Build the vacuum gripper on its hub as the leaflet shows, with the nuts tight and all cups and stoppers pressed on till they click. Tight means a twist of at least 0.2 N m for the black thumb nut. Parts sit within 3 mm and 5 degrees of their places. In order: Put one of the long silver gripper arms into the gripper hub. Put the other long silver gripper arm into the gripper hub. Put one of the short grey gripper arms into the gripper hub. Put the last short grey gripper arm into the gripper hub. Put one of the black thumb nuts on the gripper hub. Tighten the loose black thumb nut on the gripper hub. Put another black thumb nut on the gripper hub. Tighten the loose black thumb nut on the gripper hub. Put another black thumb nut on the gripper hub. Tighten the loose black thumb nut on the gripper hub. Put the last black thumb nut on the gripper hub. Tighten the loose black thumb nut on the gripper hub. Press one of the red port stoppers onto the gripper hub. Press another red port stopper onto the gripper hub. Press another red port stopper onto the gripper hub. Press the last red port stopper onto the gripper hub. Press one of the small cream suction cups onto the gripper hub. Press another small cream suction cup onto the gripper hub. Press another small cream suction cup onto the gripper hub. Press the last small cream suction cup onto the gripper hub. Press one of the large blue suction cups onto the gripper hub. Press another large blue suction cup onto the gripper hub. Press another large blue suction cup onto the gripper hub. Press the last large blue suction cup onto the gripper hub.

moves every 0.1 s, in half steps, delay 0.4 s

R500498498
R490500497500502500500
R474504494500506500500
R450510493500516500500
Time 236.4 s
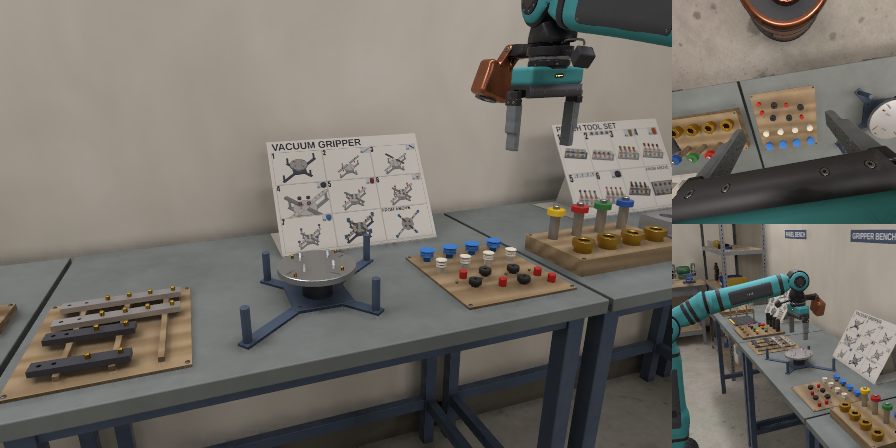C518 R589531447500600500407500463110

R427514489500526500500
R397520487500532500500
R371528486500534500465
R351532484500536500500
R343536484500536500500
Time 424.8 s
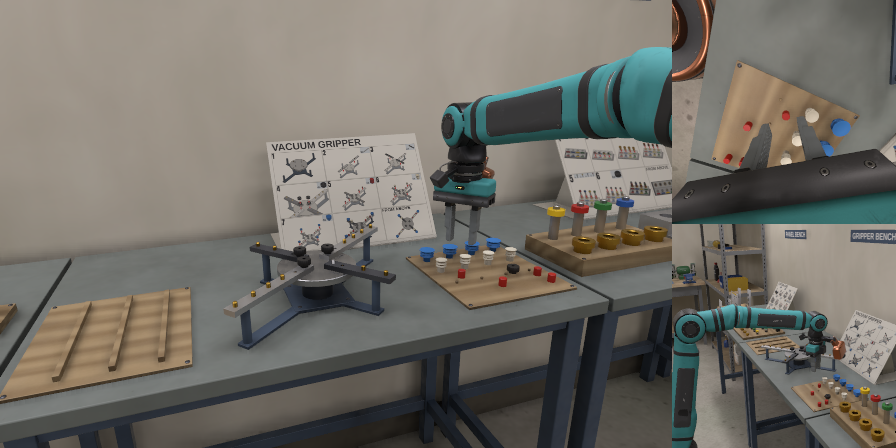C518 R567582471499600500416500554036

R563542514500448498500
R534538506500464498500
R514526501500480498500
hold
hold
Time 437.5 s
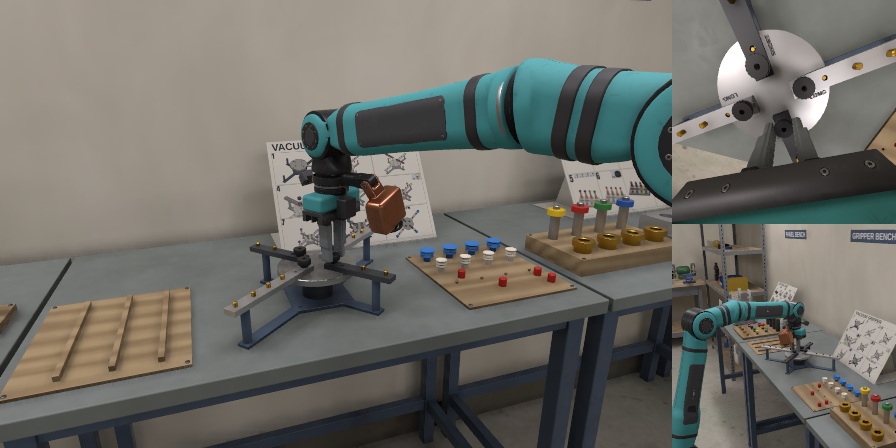C518 R498582453500600500565500576025

R502498498500424500500
R502500498500386500500
R502498498500368500500
R502498498500362500500
R502496498500360500500
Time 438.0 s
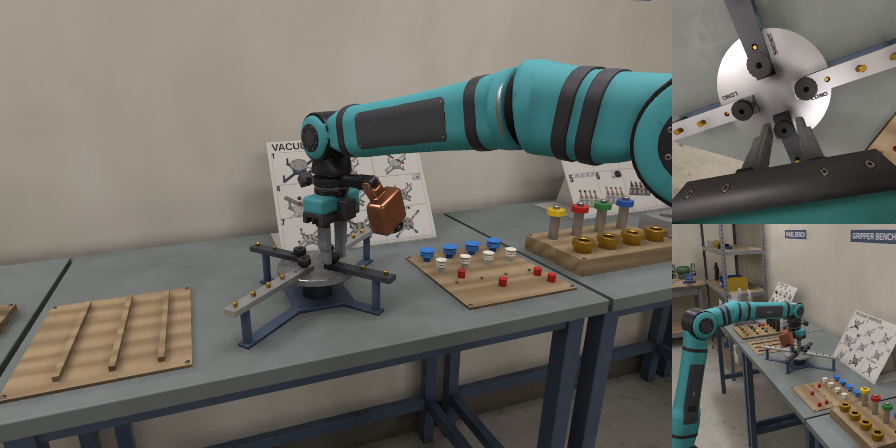C518 R498583453500600500559500581033

R502498500500360500500
R502496500502360500500
R502498498502358500500
R502496498500358502500
R502498498500358500500
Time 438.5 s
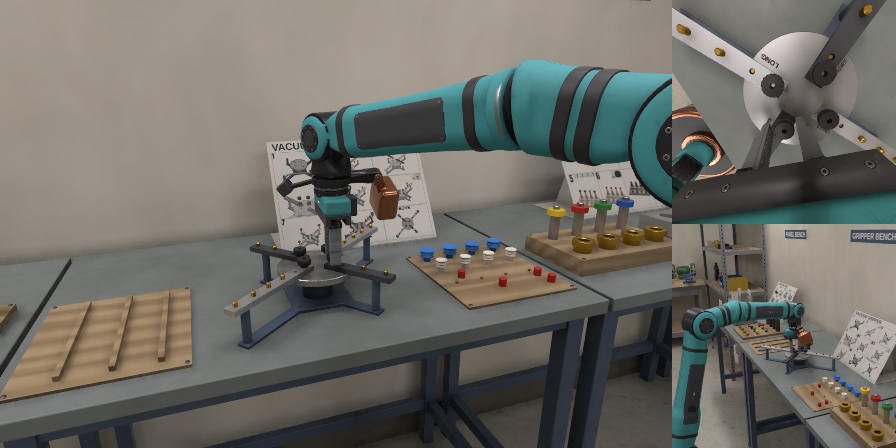C518 R498583453500600499479501598033

R504498500500360502500
R502498498500360502500
R504496498500360502500
R502496498500360500500
R502496498500360500500
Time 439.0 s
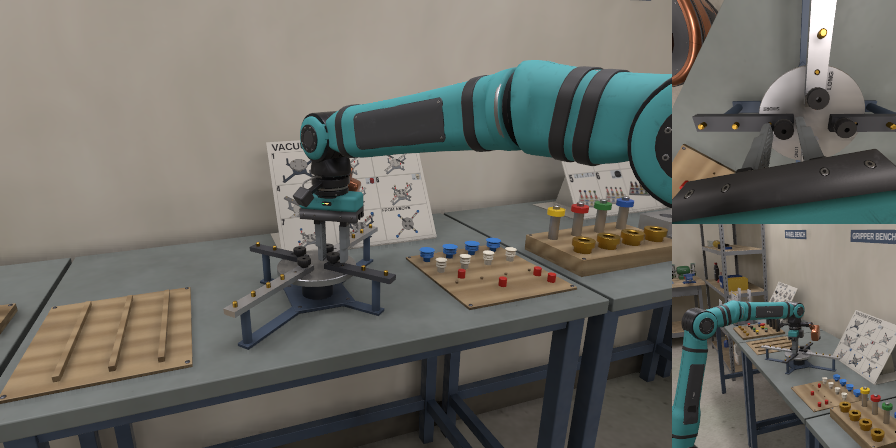C518 R498583453501600500403501525033

R502498498500358500500
R502498500500358502500
R502498500500358502500
R502496500500360500500
R502496498500360500500
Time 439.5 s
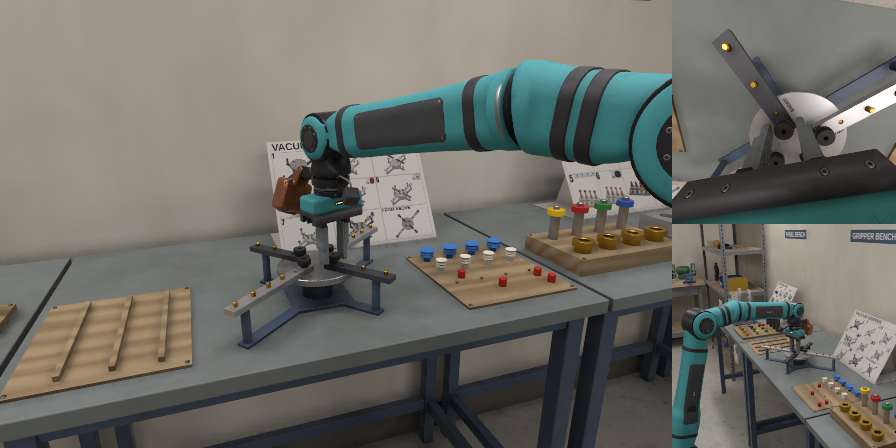C518 R498583453501600500427500432033

R502496498500360500500
R502498498498360500500
R502498500498360500500
R502498500498360500500
R502498500500358500500
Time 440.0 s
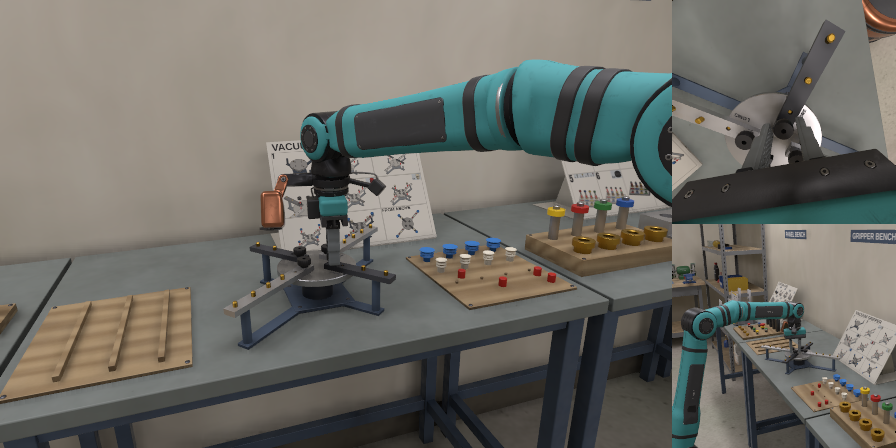C518 R498583453500600501509501400033

R502496498500358500500
R502496498500380500500
R502498498500422500500
R502498498
hold
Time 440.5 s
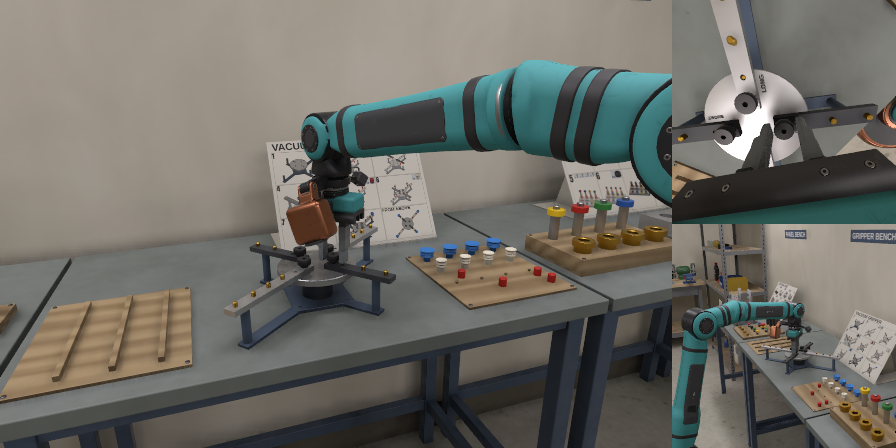C518 R498583453500600500593500463033

hold
hold
R502498500500500500479
hold
hold
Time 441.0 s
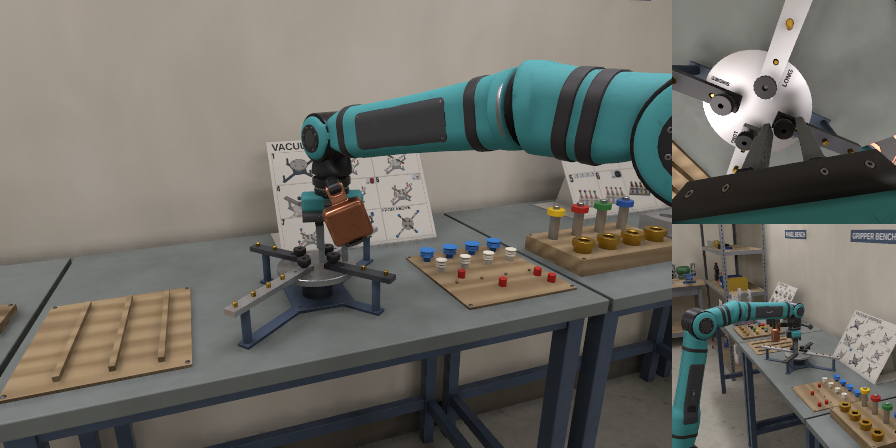C518 R498583453500600500600500507033

hold
R502498498500504500500
R502498498500540500500
R502498498500584500500
R502498498500618500500
R502498498500634500500
R502498498500638500500
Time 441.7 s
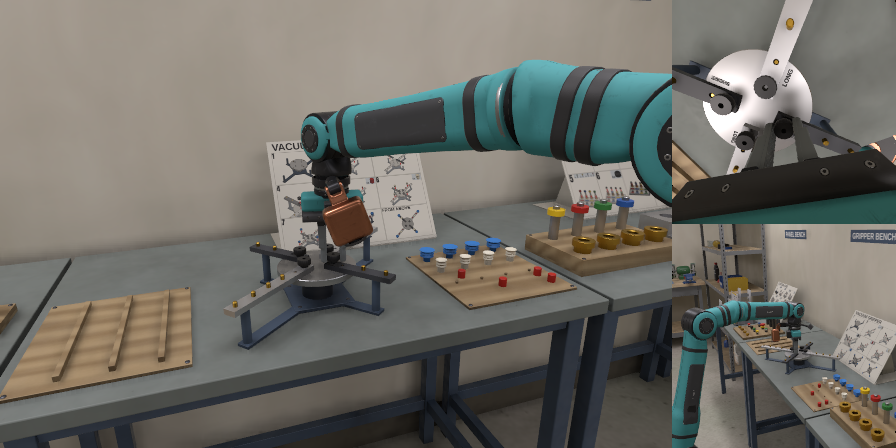C518 R498583453500600500600500507025

R504498498500640500500
R504498498500642500500
R504498498500642500500
R504498498500642500500
R504498498500640500500
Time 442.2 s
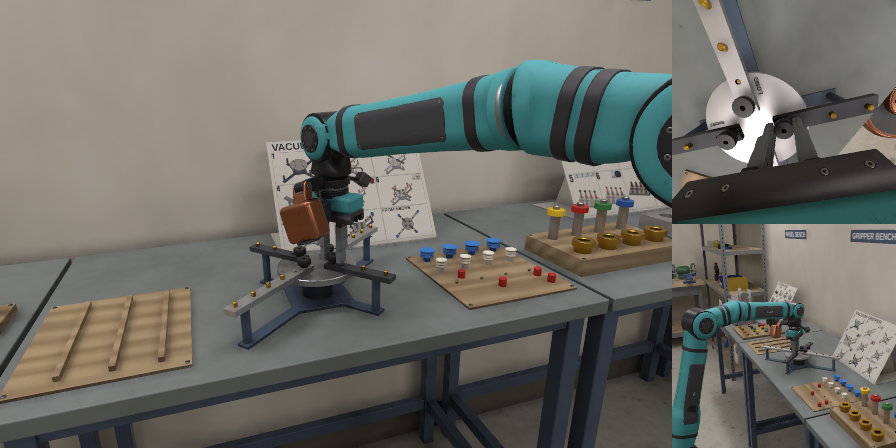C518 R498583453500600500577500436025

R504498498500640500500
R504498498500640500500
R504498498500642500500
R504498498500642500500
R502498498500642500500
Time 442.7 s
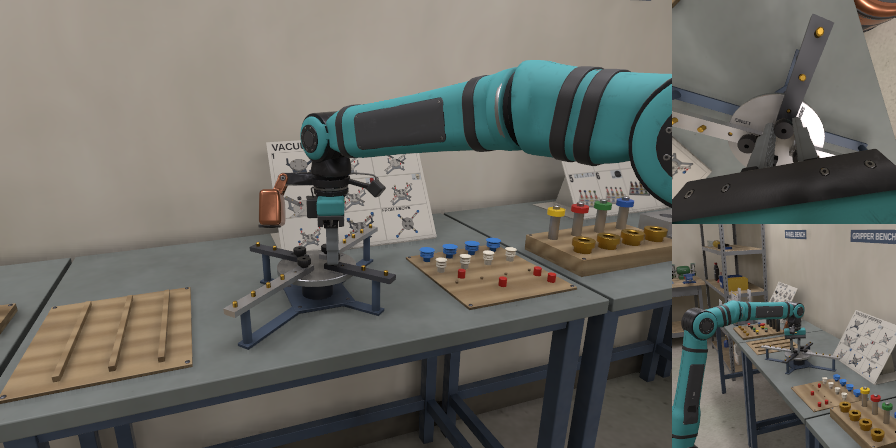C518 R498583453500600500487500401025

R502498498500640500500
R502498498500640500500
R502498498500640500500
R502498498500640500500
R502498498500642500500
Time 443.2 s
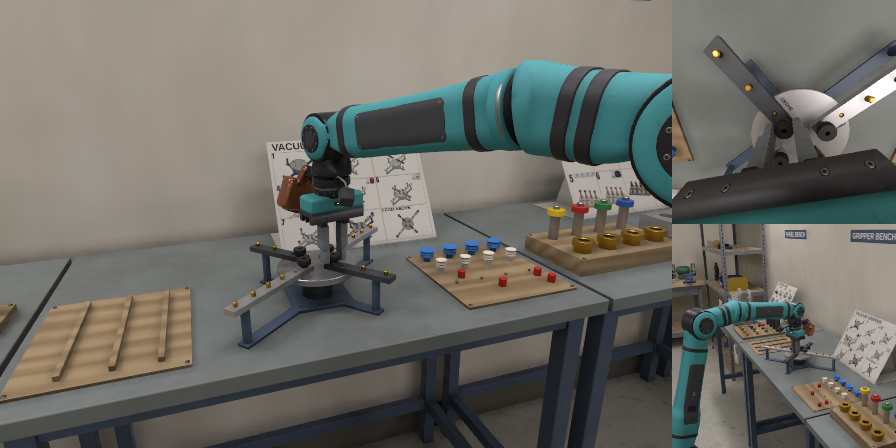C518 R498583453500600500409500458025

R502498498500642500500
R502498498500642500500
R502498498500640500500
R502498498500640500500
R502498498500640500500
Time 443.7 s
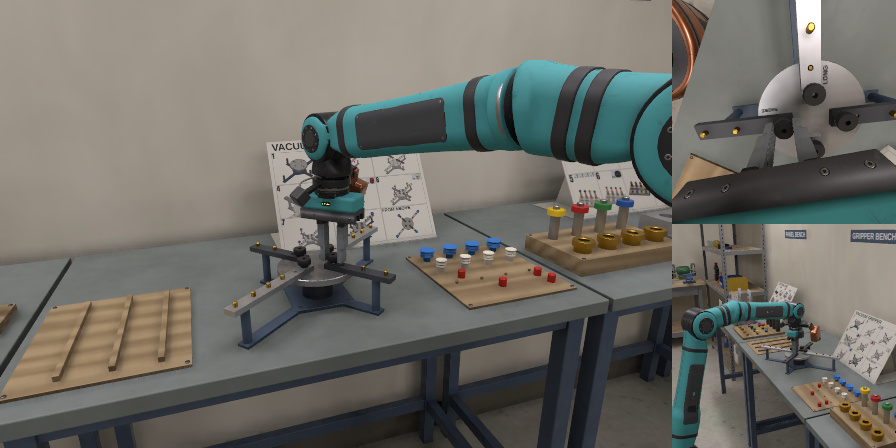C518 R498583453500600500416500554025

R502498498500642500500
R502498498500640500500
R502498498500614500500
R502498498500570500500
hold
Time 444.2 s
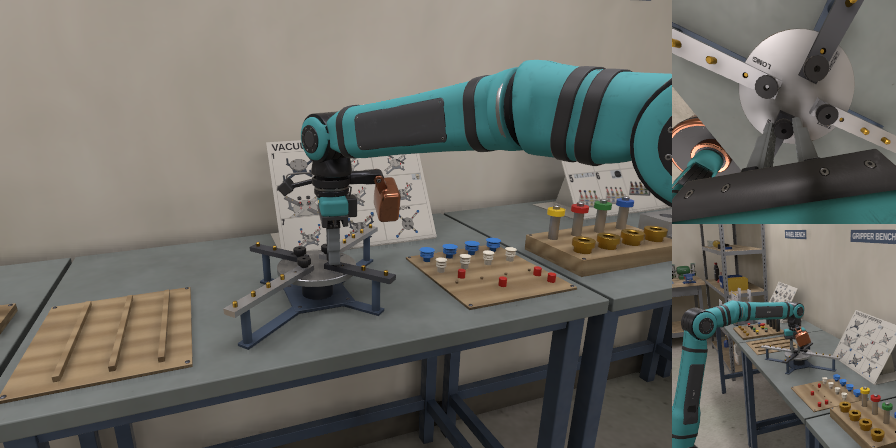C518 R498583453500600500490500600025

hold
hold
hold
R502498498500500500515
R502498498500500500508
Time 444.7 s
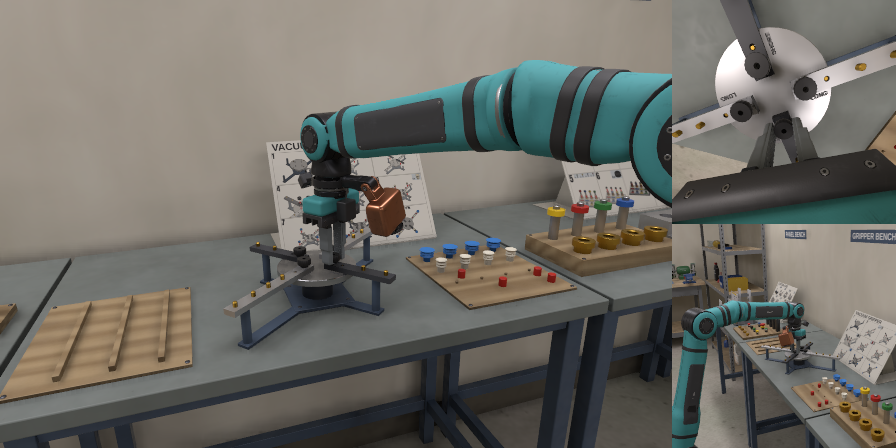C518 R498583453500600500565500576025

hold
hold
R502496500500490500500
R502496500500450502500
R502494498500408502500
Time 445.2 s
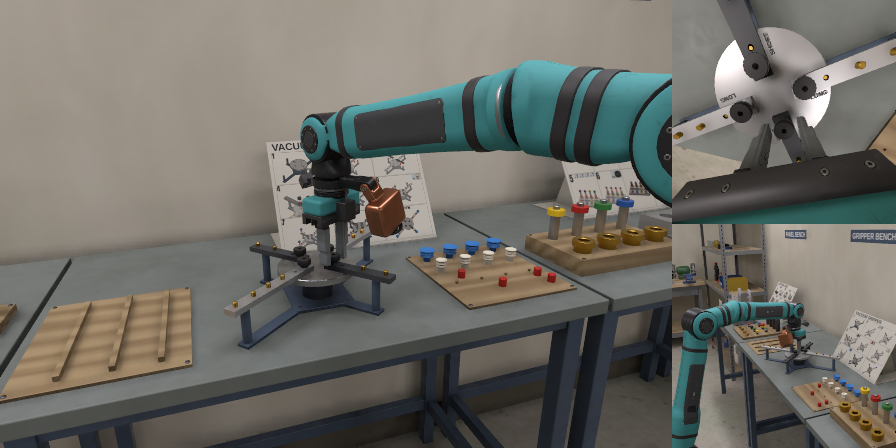C518 R498583453500600500565500576033

R502496498500378500500
R502496498500364500500
R502498498500360500500
R502498498500360500500
R502496498500360500500
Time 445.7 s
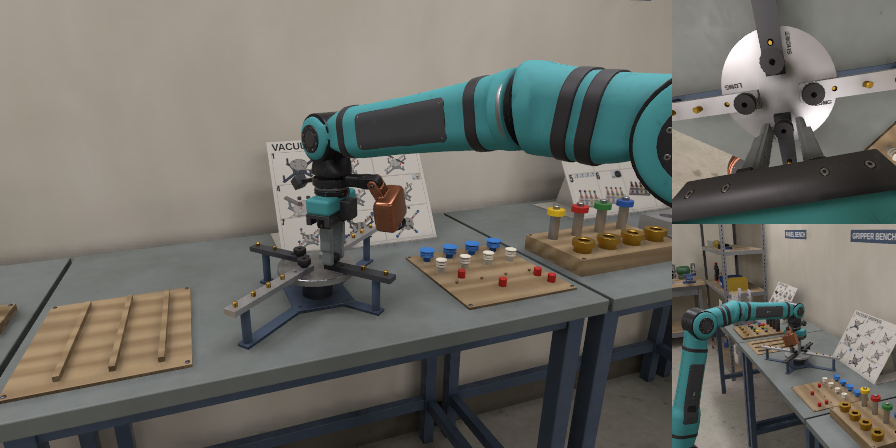C518 R498583453500600500547500588033

R502496498502360500500
R502496500500358502500
R502498498500358502500
R502498500500358502500
R502498498502360500500
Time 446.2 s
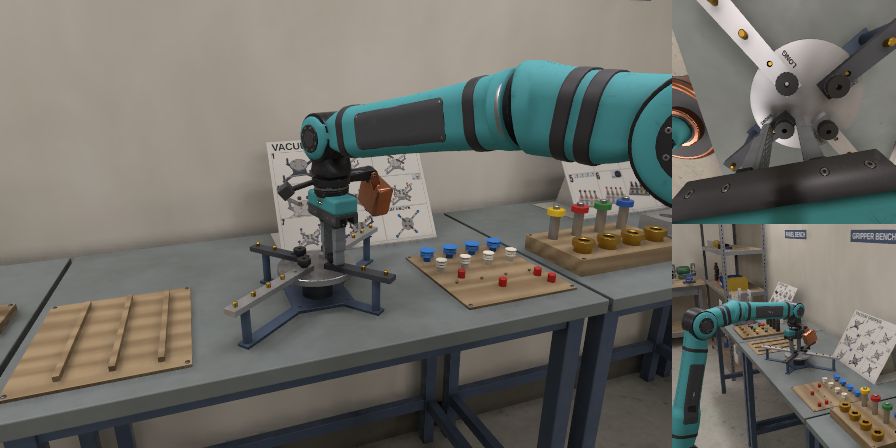C518 R498583453500600499444501583033

R502496498502360500500
R502496498500360500500
R502496498500360500500
R502498500500360502500
R502498500500358502500
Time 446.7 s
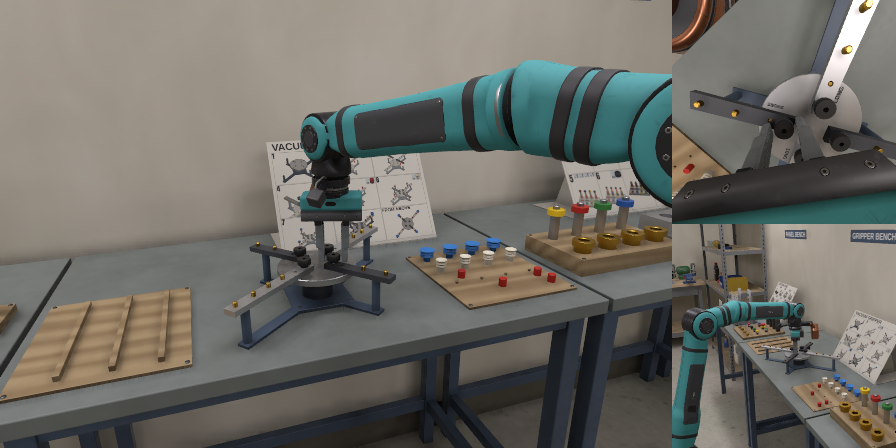C518 R498583453500600500400500497033

R504498500498358500500
R502498498498358500500
R502498498500360500500
R502496498500360500500
R502496498500360500500
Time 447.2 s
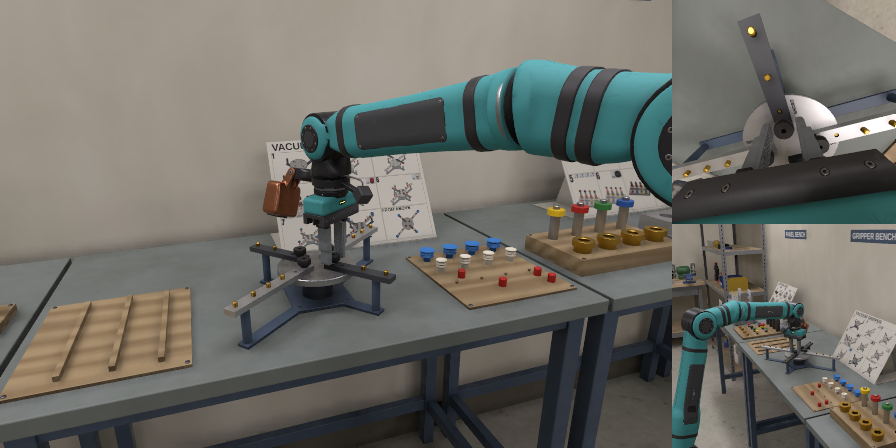C518 R498583453500600500449500414033

R502496500498360500500
R502498500498360500500
R502498500498360500500
R502498498500358500500
R502498498500362500500
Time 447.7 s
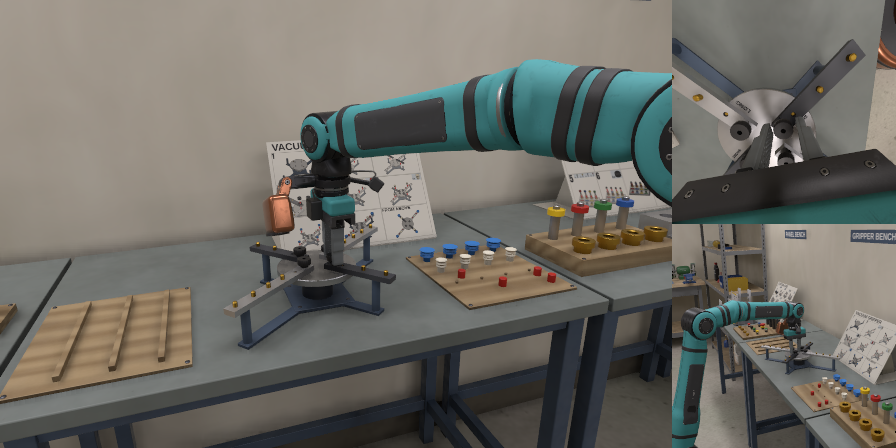C518 R498583453500600501545500411033

R502496498500394500500
hold
R502498498500476500500
R502498498
hold
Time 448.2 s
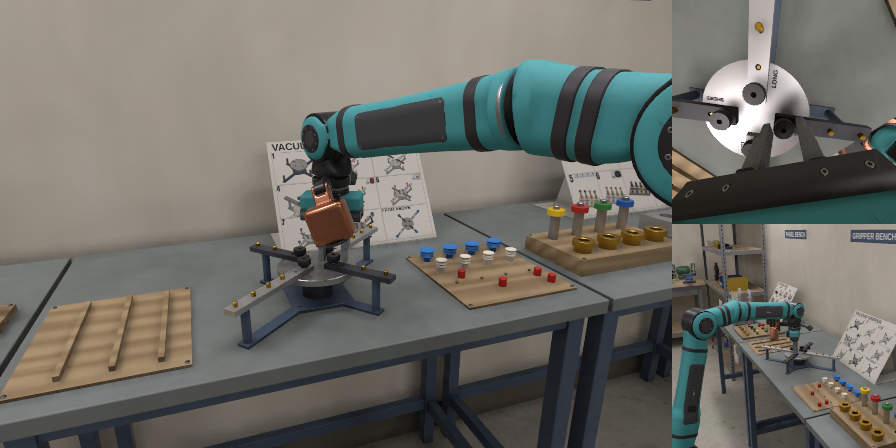C518 R498583453500600500599500489033

hold
R502496500500500500479
hold
hold
hold
R502498498500516500500
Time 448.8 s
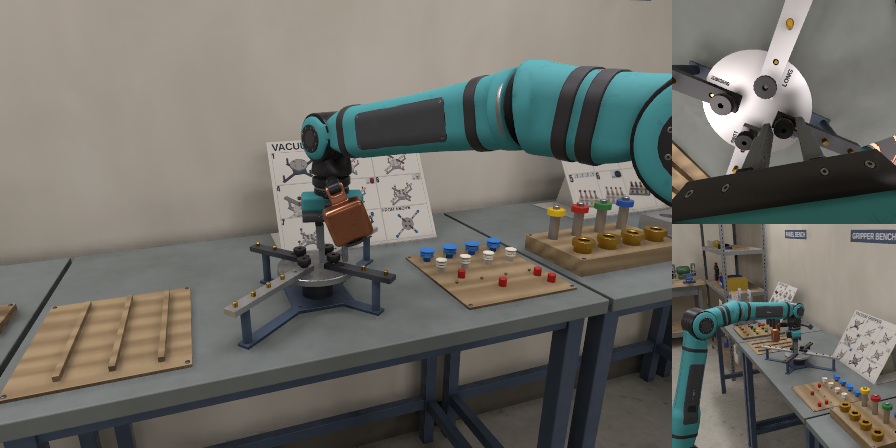C518 R498583453500600500600500507033

R502498498500558500500
R502498498500600500500
R502498498500626500500
R502498498500636500500
R502498498500640500500
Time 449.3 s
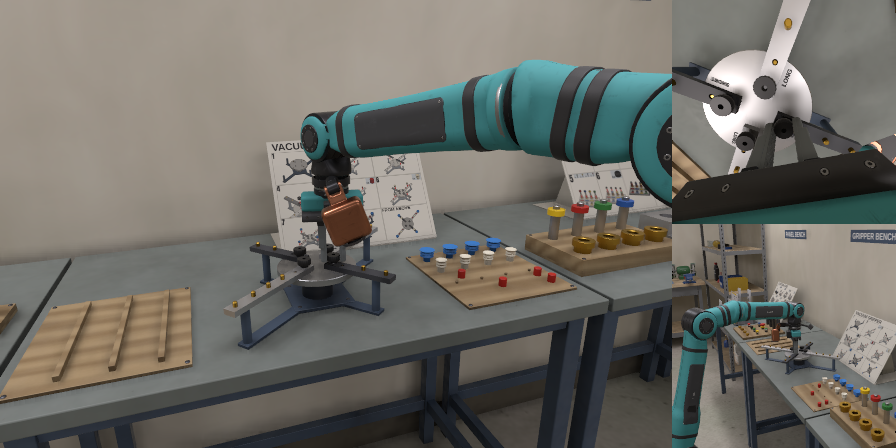C518 R498583453500600500600500503025

R504498498500640500500
R504498498500640500500
R504498498500640500500
R504498498500642500500
R504498498500642500500
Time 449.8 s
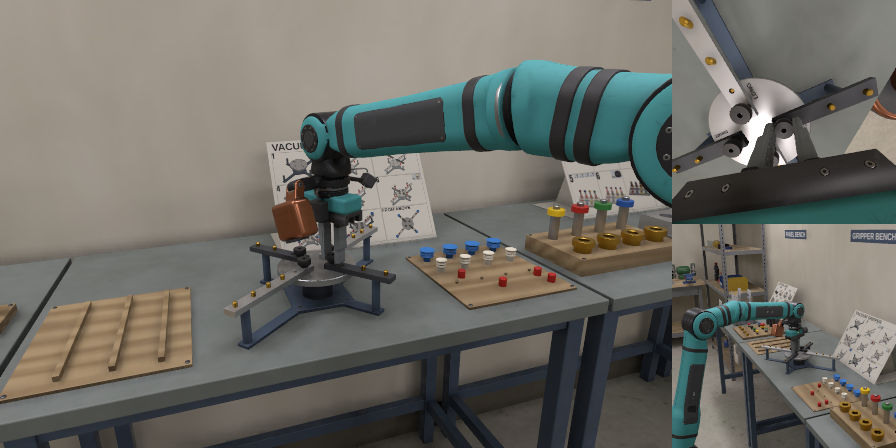C518 R498583453500600500564500423025

R504498498500642500500
R504498498500640500500
R502498498500640500500
R502498498500640498500
R502498498500642498500
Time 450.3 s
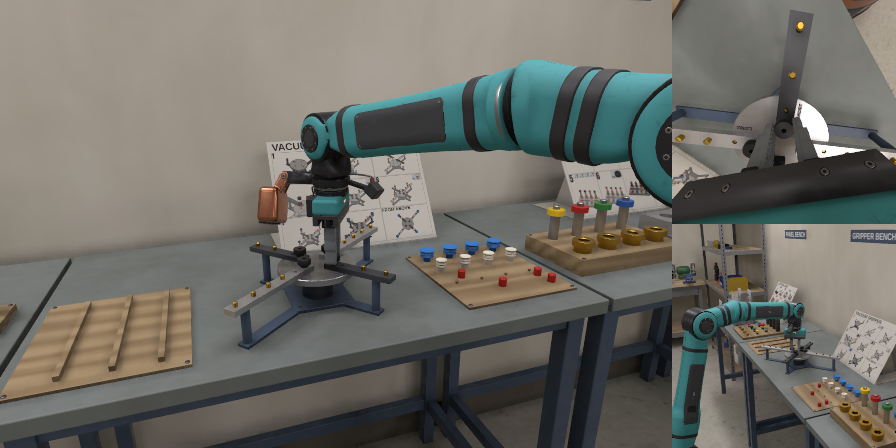C518 R498583453500600500470500405025

R502498498500642498500
R502498498502642500500
R502498498502640498500
R502498498500640498500
R502498498500640500500
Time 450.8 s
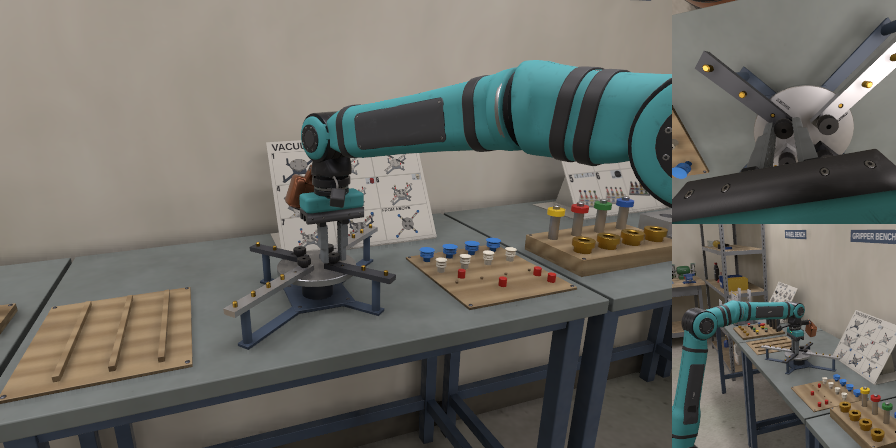C518 R498583453500600499403500475025

R502498498500642500500
R502498498500642500500
R502498498500640500500
R504498498500640500500
R504498498500640500500
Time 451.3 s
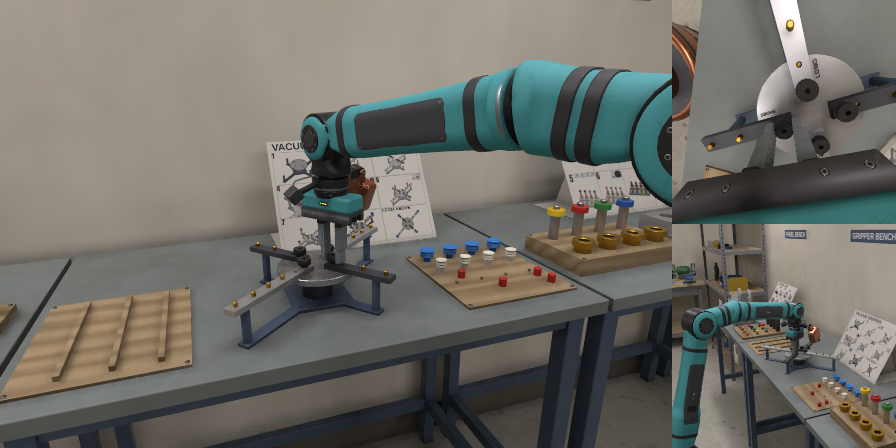C518 R498583453500600500427500568023

R504498498500642500500
R504498498500634500500
R502498498500596500500
R502498498500554500500
hold
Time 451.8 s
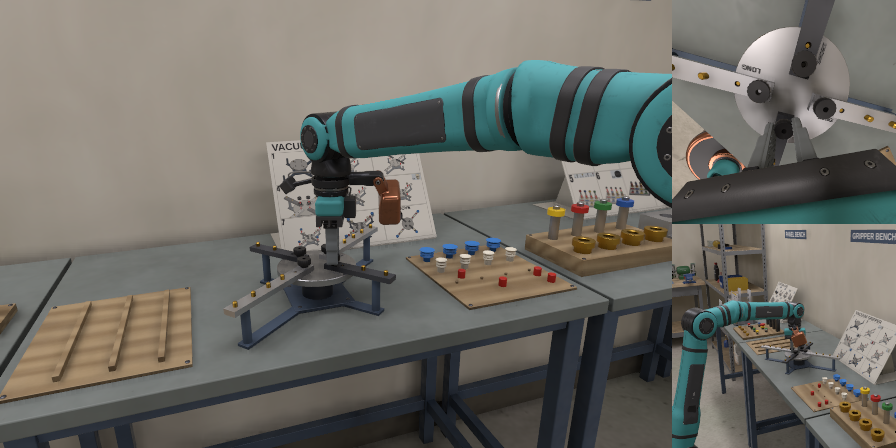C518 R498583453500600500518500598023

hold
hold
hold
R504498498500500500515
R504498498500500500510
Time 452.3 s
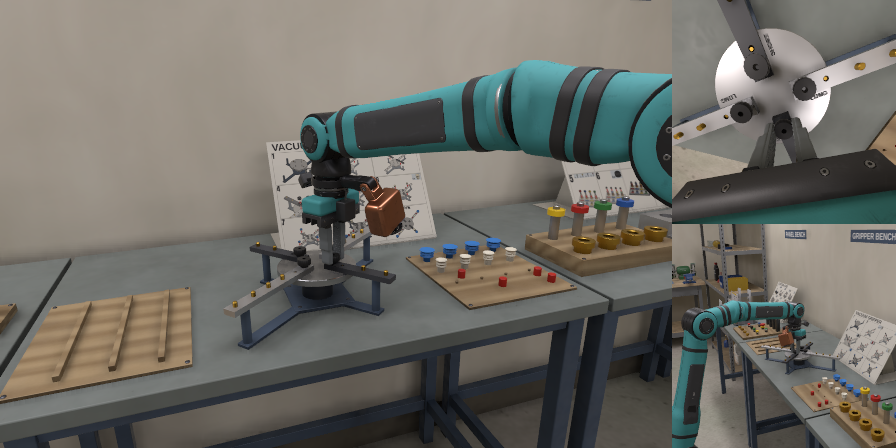C518 R498583453500600500565500576023

hold
R502496498
R502496498500476500500
R500496498500432500500
R502496498500392500500
R502496498500370500500
